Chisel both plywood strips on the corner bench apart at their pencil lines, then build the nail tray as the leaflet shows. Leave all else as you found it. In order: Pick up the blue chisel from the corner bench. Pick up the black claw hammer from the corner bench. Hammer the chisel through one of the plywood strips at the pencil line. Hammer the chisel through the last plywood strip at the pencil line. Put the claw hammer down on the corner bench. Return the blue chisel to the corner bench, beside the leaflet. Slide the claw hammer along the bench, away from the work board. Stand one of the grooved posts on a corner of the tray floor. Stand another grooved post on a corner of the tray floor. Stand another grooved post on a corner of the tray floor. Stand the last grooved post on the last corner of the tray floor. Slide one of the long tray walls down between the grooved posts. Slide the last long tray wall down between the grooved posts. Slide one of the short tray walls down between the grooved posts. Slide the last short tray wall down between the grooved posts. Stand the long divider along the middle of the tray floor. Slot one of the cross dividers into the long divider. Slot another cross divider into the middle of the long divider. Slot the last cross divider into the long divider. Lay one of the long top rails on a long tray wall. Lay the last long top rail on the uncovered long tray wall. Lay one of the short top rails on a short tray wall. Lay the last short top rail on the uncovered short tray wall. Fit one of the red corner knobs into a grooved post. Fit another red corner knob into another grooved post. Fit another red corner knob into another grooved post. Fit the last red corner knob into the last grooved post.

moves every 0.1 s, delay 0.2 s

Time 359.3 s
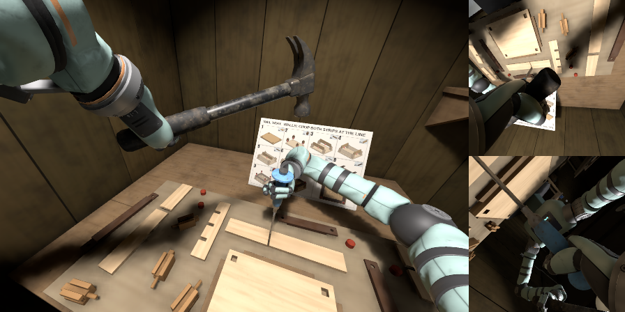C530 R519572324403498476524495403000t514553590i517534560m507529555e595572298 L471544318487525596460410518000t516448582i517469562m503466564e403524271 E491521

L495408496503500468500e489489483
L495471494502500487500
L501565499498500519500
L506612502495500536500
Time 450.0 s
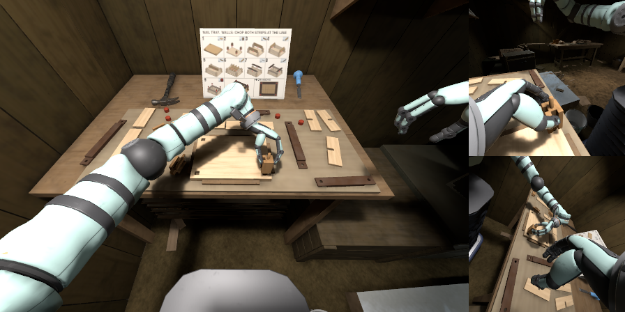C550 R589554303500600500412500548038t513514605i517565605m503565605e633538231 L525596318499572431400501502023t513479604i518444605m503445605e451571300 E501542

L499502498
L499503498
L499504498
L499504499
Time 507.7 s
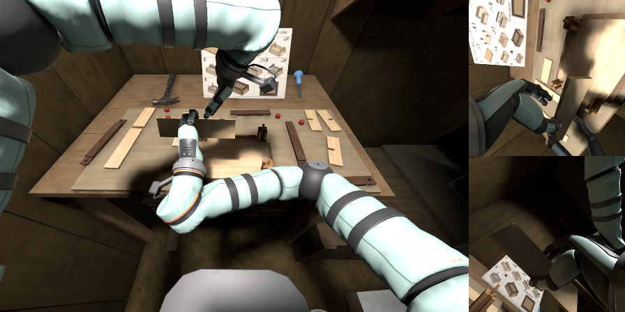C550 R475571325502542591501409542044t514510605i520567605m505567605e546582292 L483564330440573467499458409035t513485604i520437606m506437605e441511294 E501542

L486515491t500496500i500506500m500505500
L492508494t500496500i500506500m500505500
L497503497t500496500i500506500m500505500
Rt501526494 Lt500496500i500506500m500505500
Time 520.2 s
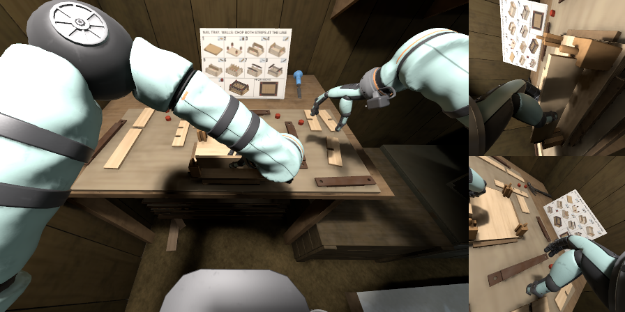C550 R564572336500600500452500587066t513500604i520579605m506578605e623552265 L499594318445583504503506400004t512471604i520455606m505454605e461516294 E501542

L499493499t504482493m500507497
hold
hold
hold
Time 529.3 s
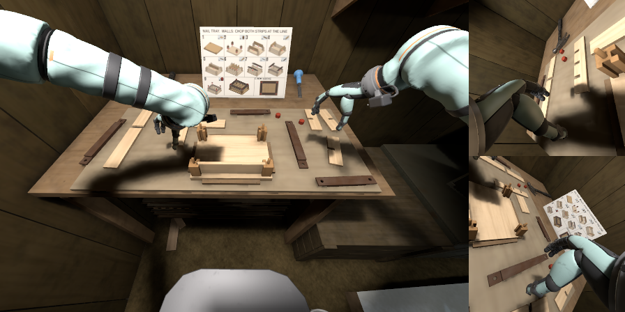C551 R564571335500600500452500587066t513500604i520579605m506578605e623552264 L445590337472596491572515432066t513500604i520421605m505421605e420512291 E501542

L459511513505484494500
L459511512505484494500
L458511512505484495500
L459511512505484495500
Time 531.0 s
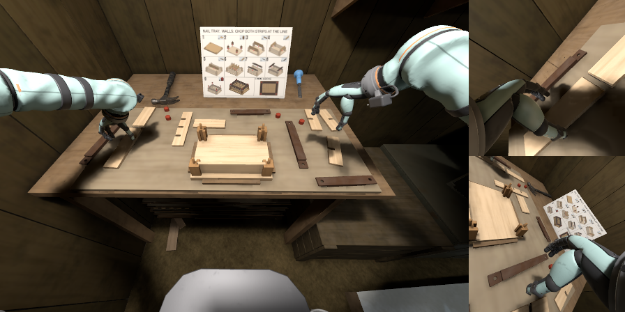C551 R564571335500600500452500587066t513500604i520579605m506578605e623552264 L398605353499600500600501493066t513500604i520421605m505421605e400528287 E501542

L501499498
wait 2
L500500499
L500507498
L500514498500499499500
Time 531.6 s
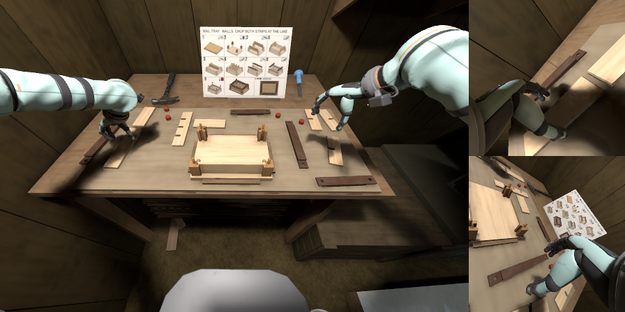C551 R564571335500600500452500587066t513500604i520579605m506578605e623552264 L398605353499600500600501493066t513500604i520421605m505421605e400528288 E501542

L500514498
L499510498
L500505499
L500500499
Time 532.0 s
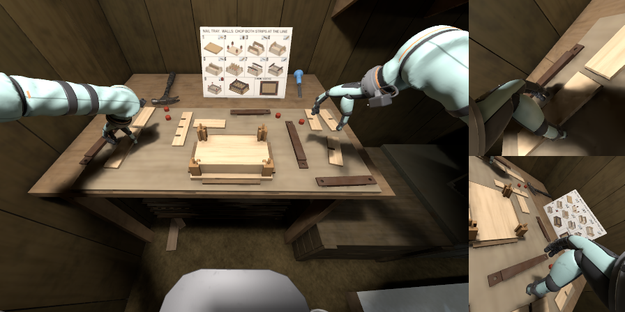C551 R564571335500600500452500587066t513500604i520579605m506578605e623552264 L398611352500600499600500494066t513500604i520421605m505421605e400531289 E501542

hold
hold
Lt500497500i500502500m500503500
Lt500495500i500505500m500505500
Lt500495500
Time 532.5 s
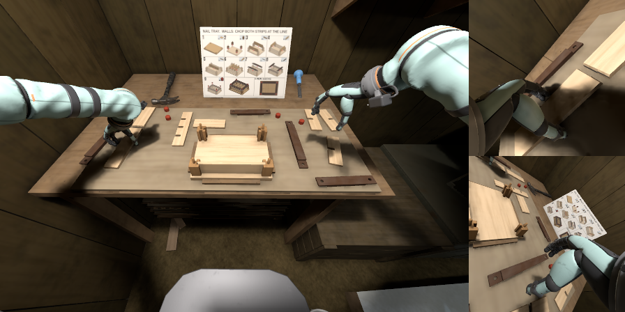C551 R564571335500600500452500587066t513500604i520579605m506578605e623552264 L398611353500600499600500494066t513499604i520421605m505421605e400531289 E501542

Lt500495500i500505500m500505500
Lt500495500i500505500m500505500
Lt500495500i500505500m500505500
Lt500495500i500505500m500505500
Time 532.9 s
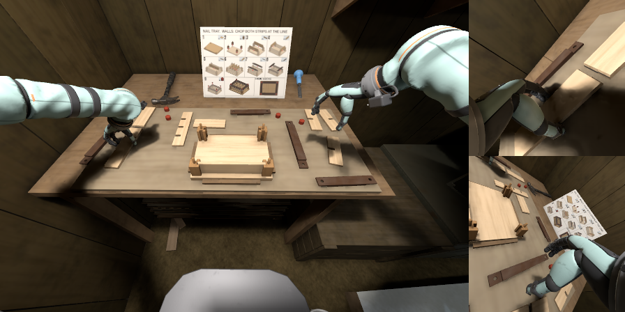C551 R564571335500600500452500587066t513500604i520579605m506578605e623552264 L398611353500600499600500494055t513493604i520428605m505424605e401531289 E501542

Lt500496500i500505500m500505501
Lt500501500i499500500m500505501
Lm500505500
Li500499500
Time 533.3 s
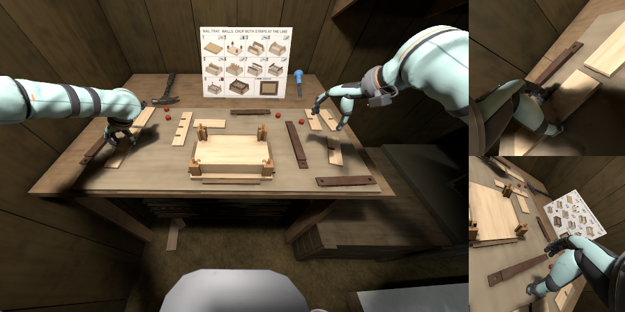C551 R564571335500600500452500587066t513500604i520579605m506578605e623552264 L398611353500600499600500494050t513491605i520431605m505426605e401531289 E501542

Lm500505500
Lm500505500
Lm500502500
Lt500491500i500504500m500504500
Lt501481497i499509499m500508498
Lt502474495i499513498m500512497
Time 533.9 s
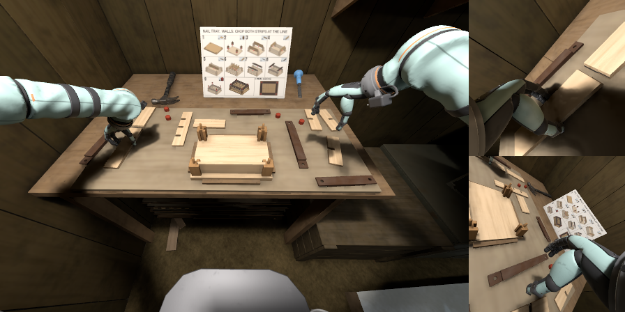C551 R564571335500600500452500587066t513500604i520579605m506578605e623552265 L398611353500600499600500494049t513492605i520430605m505431605e401531289 E501542

hold
Lt501476495i499514498m499514497
hold
R499498499t500503500i500497500m500497500 L500498499
R494498498503500500500t500509500i500491500m500491500 L500492499m500514497
R486497496506501501500t500512500i500488500m500488500 L501483499
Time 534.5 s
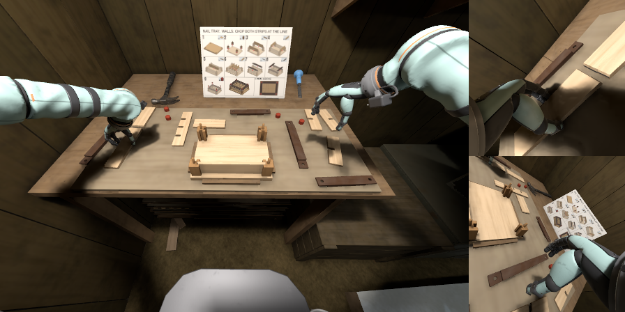C551 R564571335500600500452500587066t513500604i520579605m506578605e623552265 L398611353500600500600500494044t513489604i520432605m505432605e400531289 E501542

R474496493510503501500t500503500i500499500m500499500 L509474499499503499500
R464494490514504500500t500511500i499495500m500495500 L518468498498507498500
R457493489516505501500t500502500i500496500 L530470498497511496500
R454494489517505502500t500505500i500496500m500496500 L541475499497514494500
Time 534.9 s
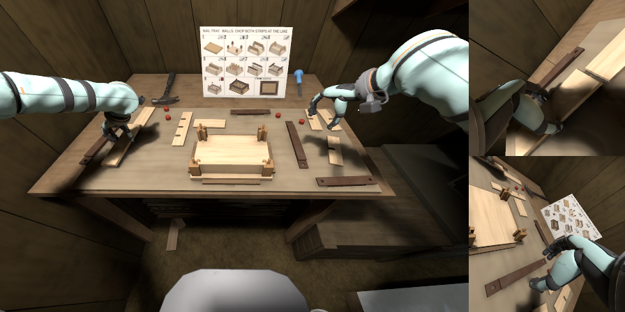C551 R554570334500599514455487588049t513509605i520571605m506571605e622553266 L402601352501600498599498489044t513489605i520432605m505432605e400526287 E501542

R454495490517504501500t501514497i500492499m500492498 L546478500496516493500
R454494490518504501500t500502500i500498500m500499500e469516532 L548479499495517493500
R454494490518505501500t500498500i500499500e462518534 L548480499496517493500
R454494489518505502500t499493501i500502500 L548479499496517493500
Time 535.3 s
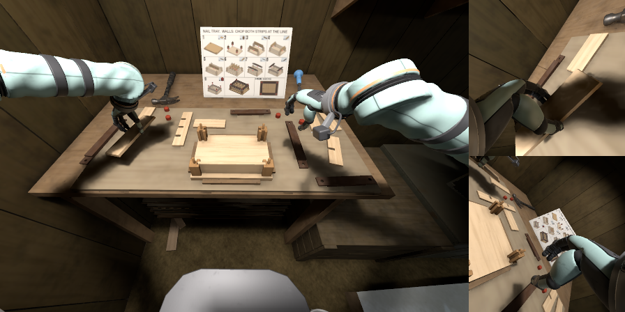C551 R536568331501593536461467586032t513519604i520564605m506564604e612557279 L419593352509599492595489470044t513489605i520432605m505432605e403520287 E501542

R454494489518505501500i500502500 L547479498496517493500
R454495489517505501500i500501500 L547480498496517493500
R453495489517505501500t500499500 L548480499496517493500
R454495489518505501500 L548480500496517493500
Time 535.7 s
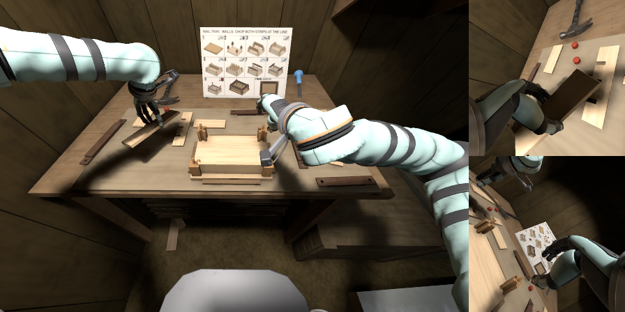C551 R513565328504578562469442575039t513514604i520565605m506566605e590565293 L444584351516597482580477445044t513489605i520432605m505432605e409518289 E501542

R454495489518504501500e444513510 L548479499496517492500
R455495490518504501500e447507506 L548479499496516492500
R455495490518505501500e448504502 L547480499496516493500
R456496491518505501500e451499499 L544482499497515494500
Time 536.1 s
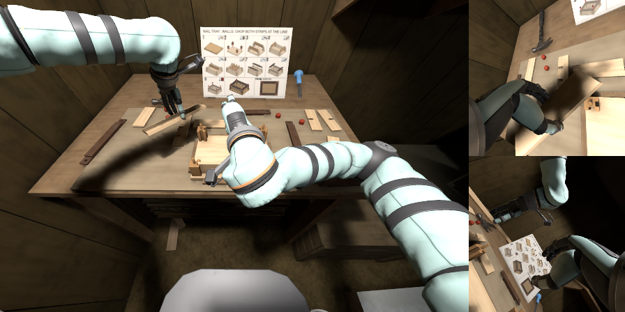C551 R495563325507562578474425561040t513513604i520565605m506566605e564572297 L462576351519594472563466430044t513489605i520432605m506432605e419517292 E501542

R460498496516504501500e460493498 L532486498498511495500
R467501504513503500500 L520491498498507497500
R481505517509501500500 L510495499
R495509528504500500500
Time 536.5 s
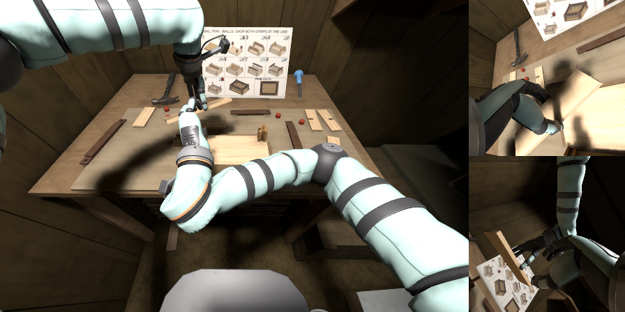C551 R477562323513540591479412542040t513513604i520565605m506566605e545571296 L478570351520591463545458421044t513489605i520432605m506432605e427517295 E501542

R502509527501500500500
R504506519e507488504
R504502509e505491503
hold
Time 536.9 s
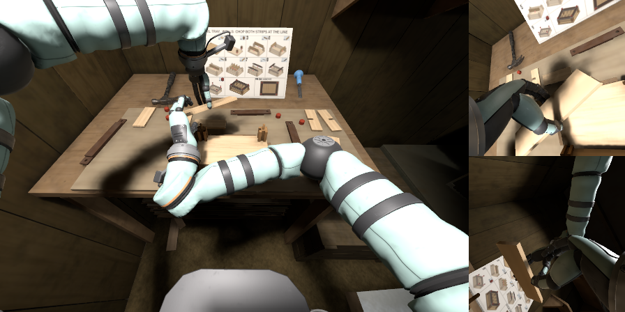C551 R474566334515534593479409536040t513513604i520565605m506566605e546566298 L480569351520590463544457421044t513489605i520432605m506432605e428517295 E501542

hold
hold
Lt502475494
hold
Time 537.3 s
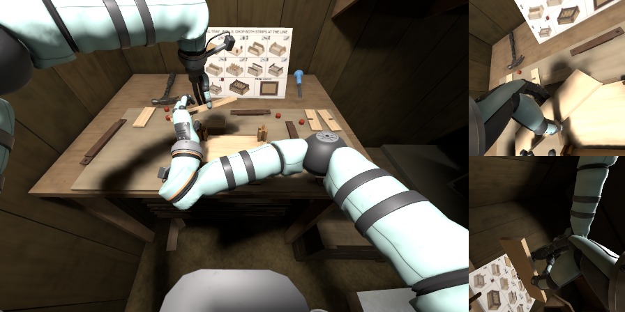C551 R474566335514534593479409537040t513513604i520565605m506566605e546565298 L480569351520591463544458421044t513489604i520432605m506432605e428517295 E501542

hold
L501498498
R502498499
R503499499 L501498498
hold
L501498498
hold
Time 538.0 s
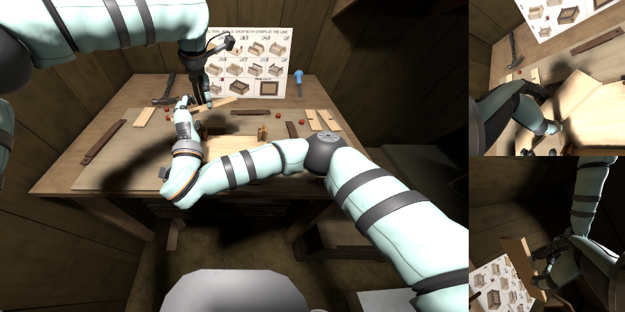C551 R475566335514534593479409537040t513513604i520565605m506566605e547565298 L480569351520591463544458421044t513489604i520432605m506432605e428517295 E501542

hold
R503502506t500505500i500495500m500495500
R504506515501499499500
R505508522t500505500i500495500m500495500
R505508524t500504500i500495500m500495500e504487503
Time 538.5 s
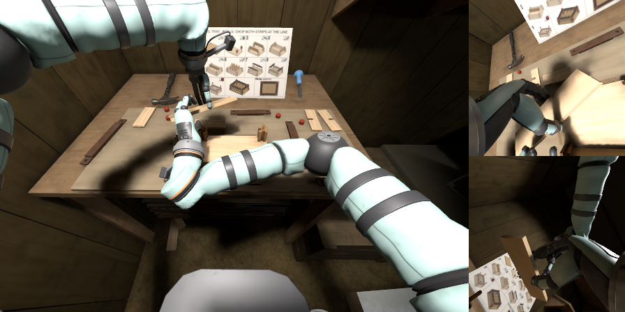C551 R475567337514534593479409537036t513515604i520563605m506564605e548564299 L480569351520591463544458421044t513489604i520432605m506432605e428517295 E501542

R504505519t500504500i500495500m500495500
R502503512t500504500i500495500m500495500
R501500505t500504500i500495500m500495500
R501499500t500504500i500495500m500495500
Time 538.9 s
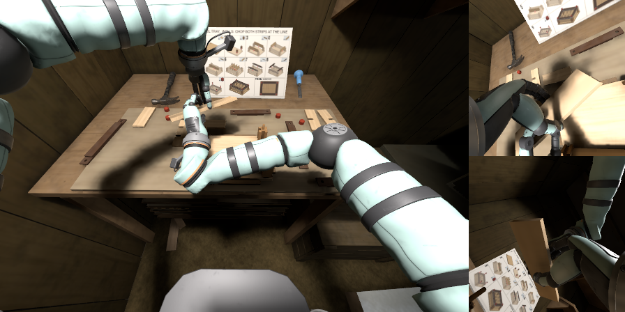C551 R477571347514533593478409536025t513520605i520557605m506558605e549561299 L480569350520591463544458421044t513489604i520432605m506432605e428517295 E501542

Rt500504500i500495500m500495500
Rt500504500i500495500m500495500
Rt500505500i500495500m500495500
Rt500505500i500495500m500495500
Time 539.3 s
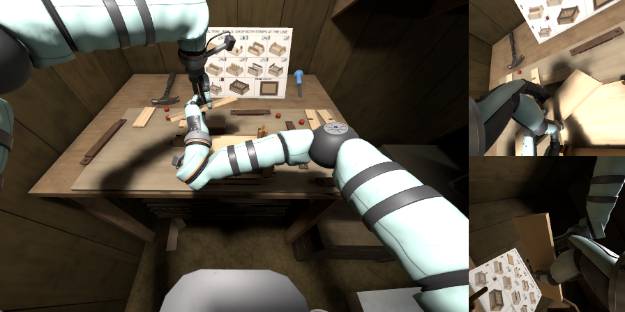C551 R477571348514534593478409536013t513525605i520551605m506551605e549561300 L480569350520591463544458421044t513489604i520432605m506432605e428517295 E501542

Rt500505500i500495500m500495500
Rt500505500i500498500m500500499
Rt500504499i499497499m500498499
Rt501511496i498494497m499494497
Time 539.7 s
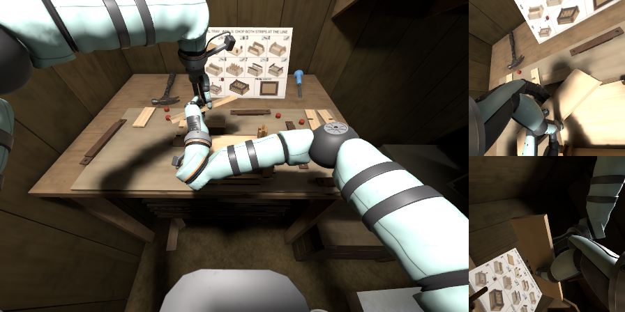C551 R477571347514534593478409536006t513528605i520547606m506548606e549560299 L480569350520591463544458421044t513489604i520432605m506432605e428517295 E501542

Rt502517493i498491496m499490496
Rt502518492i498490496m499490495
Rt502518492i498490496
Rt502518493
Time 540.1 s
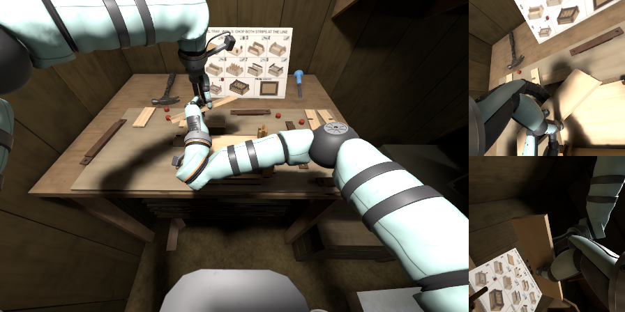C551 R477571348514534593478409536004t513530604i520547605m505547605e549560299 L480569350520591463544457421044t513489604i520432605m506432605e428517295 E501542

hold
hold
L501498499t501487499i500506500m500507499
Lt500499500i500501500m500501500
Lt500501500i500499500m500499500
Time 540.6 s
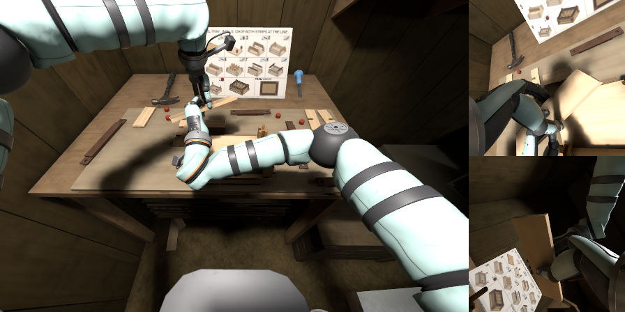C551 R477571348514534593478409536004t513530604i520547605m505547605e549560299 L480569350520591463544457421045t513489604i520432605m506432605e428517295 E501542

Lt500501500i500498500m500498500
Lt500501500i500498500m500498500
Lt500502500i500497500m500497500
Lt500509500i500492500m500492500
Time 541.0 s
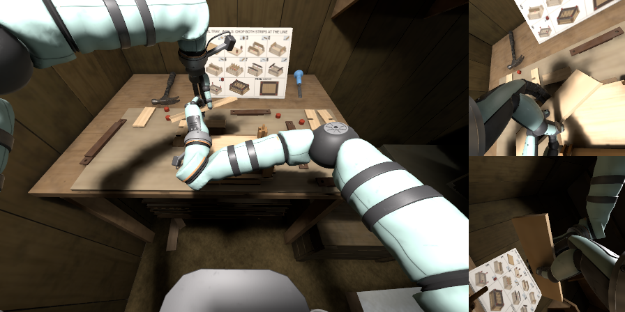C551 R477571348514534593478409536004t513530604i520546605m505547605e549561299 L480569351520591463544458421050t513492604i520430605m506429605e428517295 E501542

Lt500509500i500492500m500492500
Lt500507500
hold
hold
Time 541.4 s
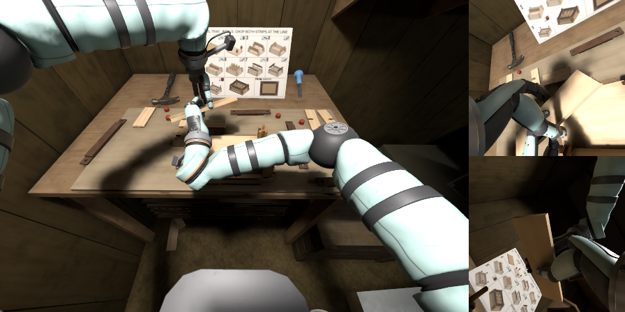C551 R477571347514534593478409536004t513530604i520546605m505547605e549561299 L480569351520591463544458421066t512500605i520422605m506422605e428517295 E501542

hold
L500495500t500499500
L498489502
L496479506
L494468511
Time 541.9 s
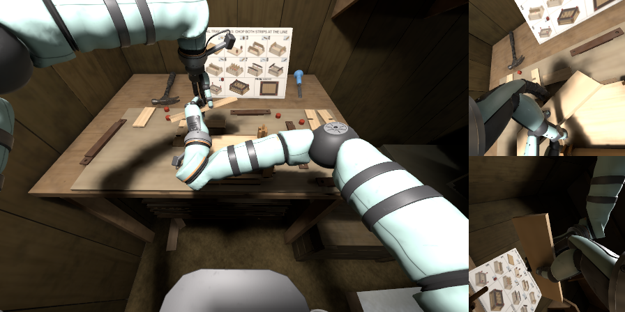C551 R477571347514534593478409536004t513530604i520546605m505547605e549561299 L479566352520590463544457421066t512500605i520421605m506421605e428516295 E501542

R501498499499500499500 L491462513501501500500
R502499499498501499500 L489463512502503500500
R503499500496502499500 L486475505503506500500
R504500501494503499500 L483489497505510500500
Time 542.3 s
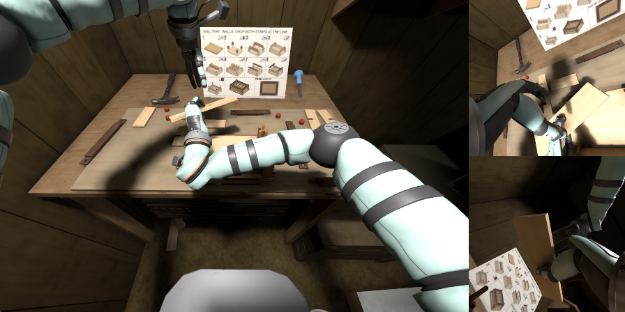C551 R477571348515535593477410538004t513530604i520546605m505547605e549560300 L476553357520591463542458420066t512500605i520421605m506421605e432513294 E501542

R506501501491504498500 L481501491506513500500
R507501502487505497500 L479508488507515500500
R508502503485506496500e500497501 L479511486507516500500
R509502503485507496500e499497500 L480511485507516500500
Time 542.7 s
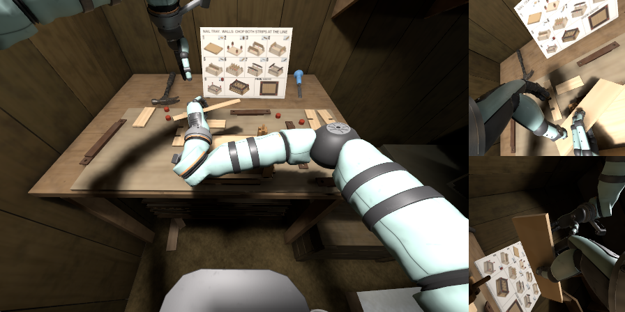C551 R480573349521547586477417551004t513530604i520546605m505547605e550561300 L467553355513594468526466410066t512500605i520421605m506421605e419513291 E501542

R510502504485507496500e498499500 L480511486507516500500
R511502504484507496500e497499500 L479511486507516500500
R510503504484507496500e496500500 L479512486506516500500
R510503504484507496500e494499499 L480511486506516500500
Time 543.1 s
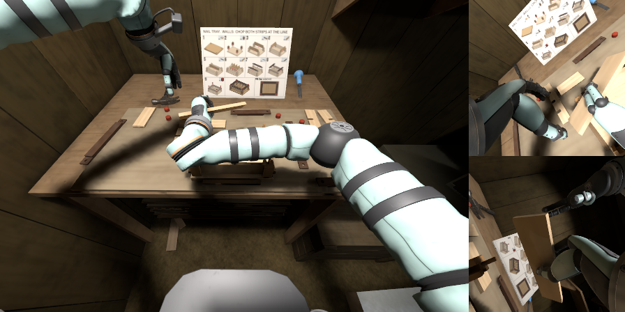C551 R484575350533564569479433572004t513530604i520546605m505547605e550560300 L457558349507597477503477403066t512500605i520421605m506421605e402518284 E501542

R510503504485507496500 L480511486507516500500
R510502504485507496500 L479511485507516499500
R511503504484507496500 L479512485506517499500
R510503504484507496500 L479511486506517500500
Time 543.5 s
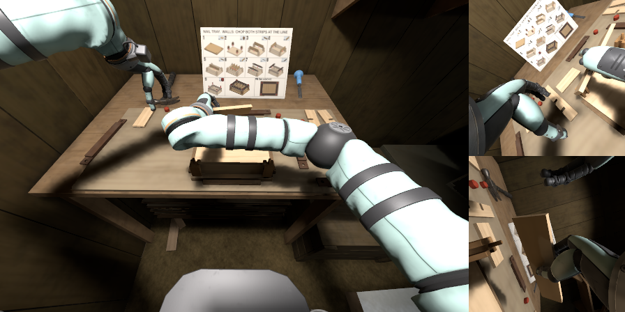C551 R489578352544576548484454587004t513530604i520546605m505547605e547561299 L448564344502599487479488403066t512500605i520421605m506421605e388525275 E501542

R510503504485507496500 L480511487507515500500
R511503504485507496500 L481510487507514500500
R511504504485507497500 L484508489505512500500
R510505504486506497500 L490505492503509500500
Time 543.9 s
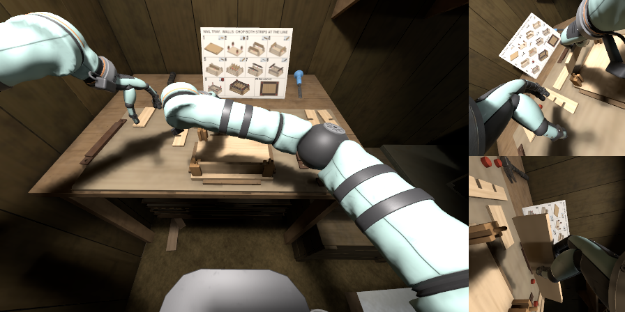C551 R493580354552582523492477597004t513530604i520546605m505547605e543560299 L438570339500600498456498410066t512500605i520421605m506421605e379529264 E501542

R509506503488505497500 L495502495502505500500
R507508502490504498500t501518493i498490496m499491496
R505509501493503498500
R504508500497502499500
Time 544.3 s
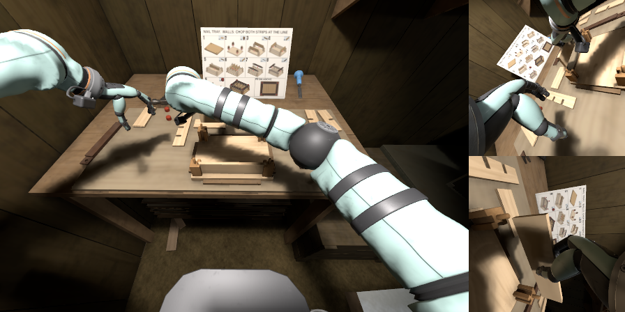C551 R497584355557582503500497600004t513530604i520546605m505547605e538559298 L435572337501600501448501414066t512500605i520421605m506421605e376531260 E501542

R502507498499501500500
R502504498
R502501498
hold
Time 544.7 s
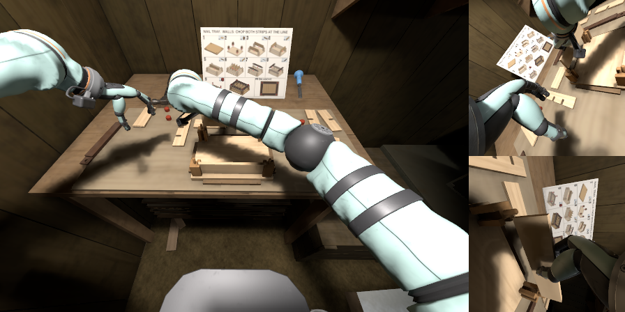C551 R497588356558582499502500600004t513530604i520546605m505547605e537560297 L435572337501600501448501414066t512500605i520421605m506421605e376530260 E501542

R501499498
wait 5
R502498498
hold
hold
hold
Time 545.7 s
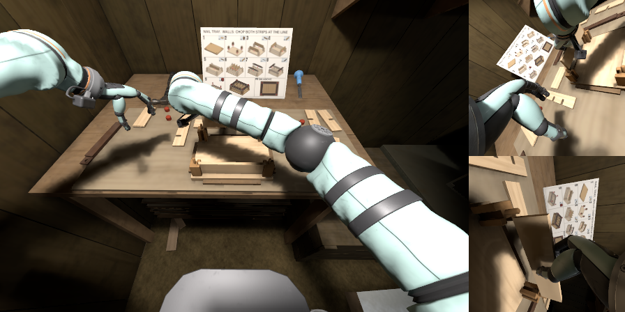C551 R497588355558582499502500600004t513530604i520546605m505547605e537560297 L435572337501600501448501414066t512500605i520421605m506421605e376530260 E501542

R502499498501500499500
R502500498503500497500
R502501498503500497500
R502501498503500498500
R502500498502500498500e500498500
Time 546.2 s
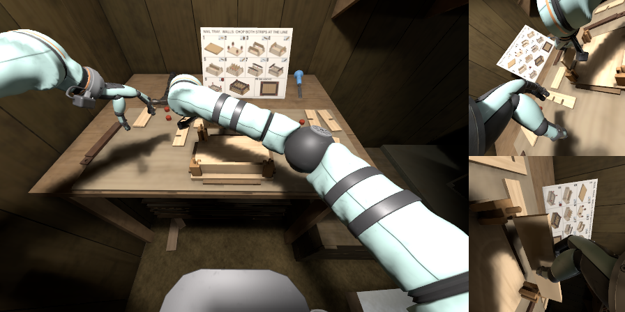C551 R498589356560580502502497600004t513530604i520546605m505547605e537561297 L435572337501600501448501414066t512500605i520421605m506421605e376530260 E501542

hold
hold
hold
hold
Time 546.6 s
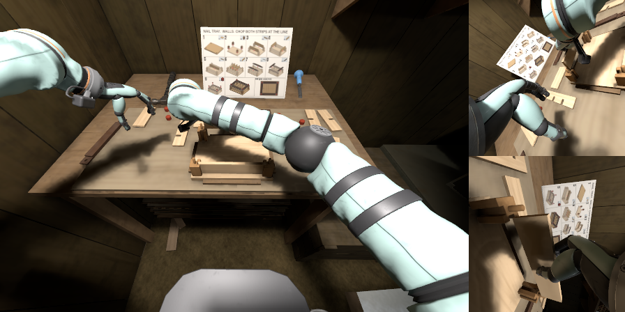C551 R498589356562579503502496600004t513530604i520546605m505547605e537560297 L435571337501600501448501414066t512500605i520421605m506421605e376530260 E501542

R501499498
R501500497
R501501496
R502501498
R502501500
R501501500
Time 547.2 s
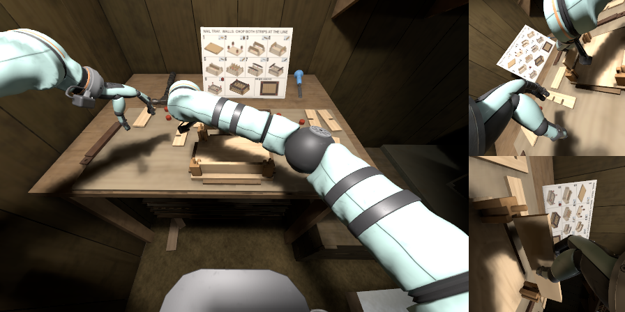C551 R498590355562579502502496600004t513530604i520546605m505547605e537561297 L435571337501600501448501414066t512500605i520421605m506421605e376530260 E501542

R500501497500499500500
R500500497
R499500499
R499500499
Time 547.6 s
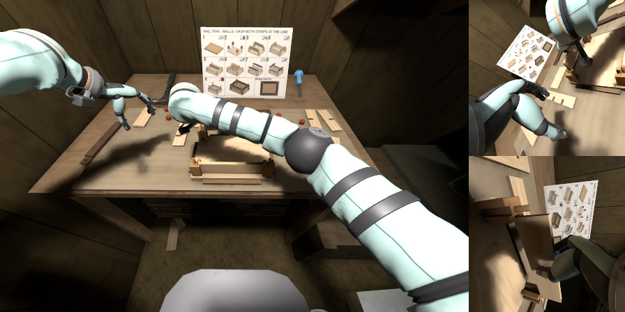C551 R498591355562579503501496600004t513530604i520546605m505547605e537561297 L435571337501600501448501414066t512500605i520421605m506421605e376530260 E501542

R500500497500500501500
hold
R502499500500500502500
R502500500
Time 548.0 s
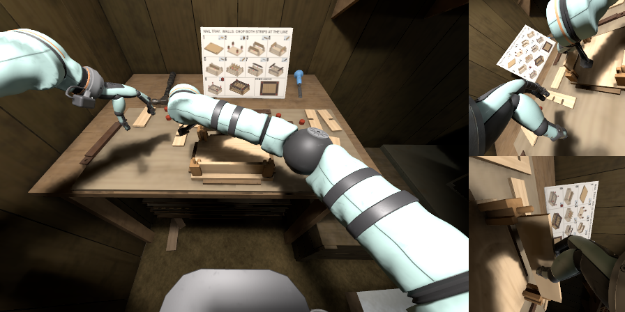C551 R497592355561579503501496600004t513530604i520546605m505547605e537562297 L435571337501600501448501414066t512500605i520421605m506421605e376530260 E501542

R502500497500500502500
R502500496
R503501498500500501500
R503502499
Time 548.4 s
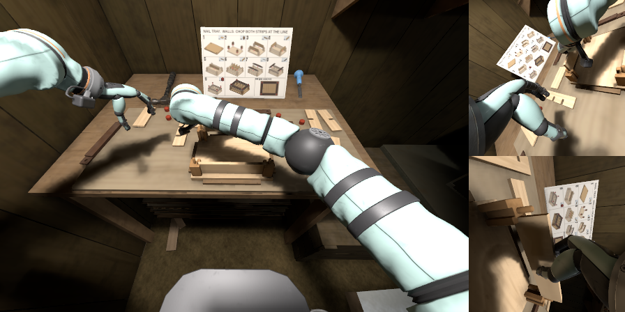C551 R497593355559581503501496600004t513530604i520546605m505547605e538562297 L435571337501600501448501414066t512500605i520421605m506421605e376530260 E501542

hold
hold
hold
R501506498501500501500
R501515498
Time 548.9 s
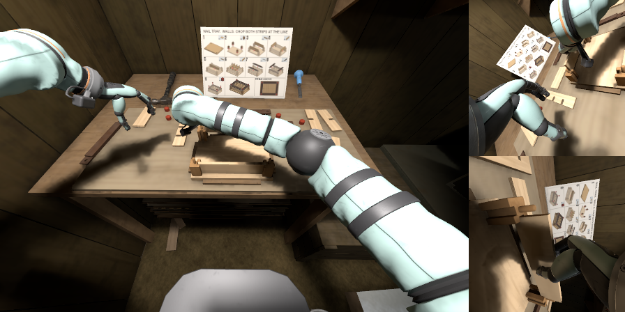C551 R498594355559581503501496600004t513530604i520546605m505547605e539563297 L435571337501600501448501414066t512500605i520421605m506421605e376530260 E501542

R501519498
R501519498
R501513499
R501506499
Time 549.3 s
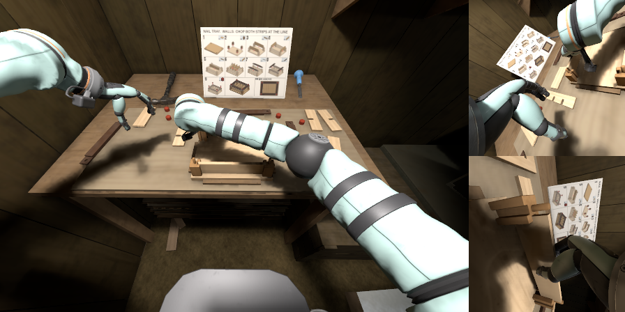C551 R497602355558581503501495600004t513530604i520546605m505547605e539567296 L435571337501600501448501414066t512500605i520421605m506421605e376530260 E501542

hold
R502500498
hold
hold
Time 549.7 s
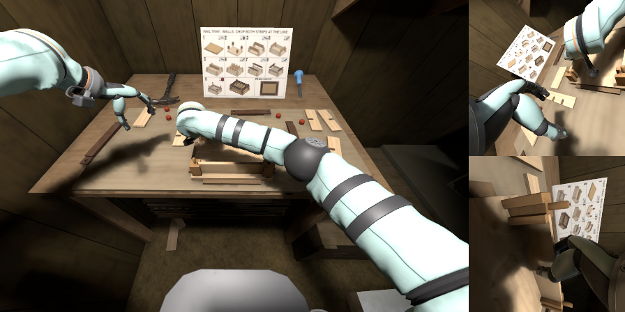C551 R497604356558581504501495600003t512530604i520546605m505547605e538567296 L435571337501600501448501414066t512500605i520421605m506421605e376530260 E501542

R501498499
Ri497489496
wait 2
R502499498t501511496i499493497m500495497
Rt500502500i500499500m500499500
Rt500499500i501501500m500501500
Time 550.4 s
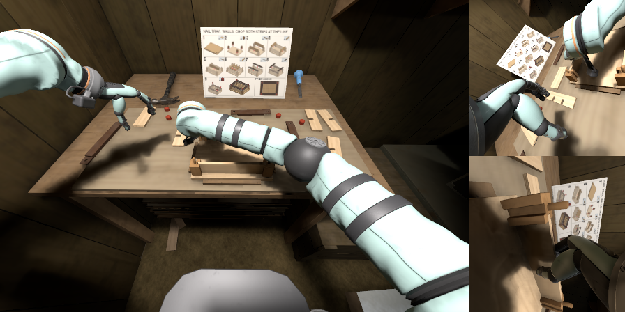C551 R497604356558581503501495600005t512529605i520547606m505547606e538567296 L435571337501600501448501414066t512500605i520421605m506421605e376530260 E501542

Rt500499500i500502500m500502500
Rt500498500i500502500m500502500
Rt500498500i500503500m500503500
Rt501493500i500508500m500508500
hold
Rt501496500
